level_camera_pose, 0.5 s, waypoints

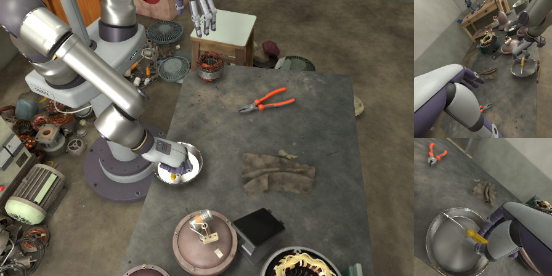R -98 778 487, 1 100 2, 99 -1 -10, 10, tips 17 38 137, 24 65 138, 5 64 138, -11 28 71. L -51 511 822, 0 100 0, -56 0 83, 106, tips 17 12 136, 28 -115 137, 5 -116 138, -18 -116 134. Camera 833, -1 79 61, 100 1 0
R475694372501600502599499490010t500500500i500500500m500500500r500500500 L487628456500600500444500583106t500500500i500500500m500500500r500500500

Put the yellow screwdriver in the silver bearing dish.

R475698372501600502599499490000t501512496i499493498m500494497
